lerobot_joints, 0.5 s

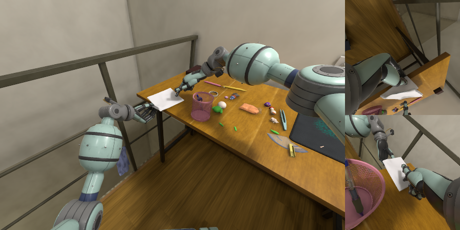R joints 95 22 -99 48 -49 61 124, 702 -107 775, 2 6 -100, 31 95 6, 0, tips 55 104 74, 21 106 124, 5 40 64, -10 38 59. L joints 31 2 -7 95 36 -75 151, 683 72 735, 73 -68 8, -6 5 100, 0, tips 15 -39 125, 20 -52 126, 4 -51 126, -13 -47 122. Torso joints 163. Camera 132 -4 1120, 78 -3 -63, -4 -100 0
{"right_j1.pos": 95.5, "right_j2.pos": 22.2, "right_j3.pos": -99.5, "right_j4.pos": 48.4, "right_j5.pos": -49.0, "right_j6.pos": 60.9, "right_j7.pos": 124.0, "right_grip.pos": 0, "right_thumb_x.pos": 55.3, "right_thumb_y.pos": 103.8, "right_thumb_z.pos": 74.0, "right_index_x.pos": 21.0, "right_index_y.pos": 105.8, "right_index_z.pos": 124.1, "right_middle_x.pos": 5.0, "right_middle_y.pos": 40.2, "right_middle_z.pos": 64.1, "right_ring_x.pos": -10.2, "right_ring_y.pos": 37.6, "right_ring_z.pos": 58.7, "left_j1.pos": 30.8, "left_j2.pos": 2.1, "left_j3.pos": -7.1, "left_j4.pos": 95.3, "left_j5.pos": 36.0, "left_j6.pos": -74.6, "left_j7.pos": 151.5, "left_grip.pos": 0, "left_thumb_x.pos": 15.3, "left_thumb_y.pos": -39.1, "left_thumb_z.pos": 125.5, "left_index_x.pos": 20.4, "left_index_y.pos": -51.7, "left_index_z.pos": 126.0, "left_middle_x.pos": 4.5, "left_middle_y.pos": -50.7, "left_middle_z.pos": 125.5, "left_ring_x.pos": -12.9, "left_ring_y.pos": -46.8, "left_ring_z.pos": 122.0, "t1.pos": 162.5}

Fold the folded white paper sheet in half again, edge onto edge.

{"right_j1.pos": 96.4, "right_j2.pos": 19.1, "right_j3.pos": -101.8, "right_j4.pos": 47.9, "right_j5.pos": -50.9, "right_j6.pos": 57.9, "right_j7.pos": 130.9, "right_grip.pos": 1, "right_thumb_x.pos": 56.1, "right_thumb_y.pos": 103.6, "right_thumb_z.pos": 74.0, "right_index_x.pos": 21.0, "right_index_y.pos": 105.8, "right_index_z.pos": 124.6, "right_middle_x.pos": 5.0, "right_middle_y.pos": 40.3, "right_middle_z.pos": 64.1, "right_ring_x.pos": -10.2, "right_ring_y.pos": 36.7, "right_ring_z.pos": 59.5, "left_j1.pos": 30.8, "left_j2.pos": 2.1, "left_j3.pos": -7.1, "left_j4.pos": 95.2, "left_j5.pos": 36.1, "left_j6.pos": -74.6, "left_j7.pos": 151.4, "left_grip.pos": 0, "left_thumb_x.pos": 17.0, "left_thumb_y.pos": -61.7, "left_thumb_z.pos": 116.6, "left_index_x.pos": 19.6, "left_index_y.pos": -38.6, "left_index_z.pos": 120.8, "left_middle_x.pos": 4.8, "left_middle_y.pos": -45.0, "left_middle_z.pos": 122.8, "left_ring_x.pos": -12.8, "left_ring_y.pos": -47.1, "left_ring_z.pos": 121.9, "t1.pos": 162.5}
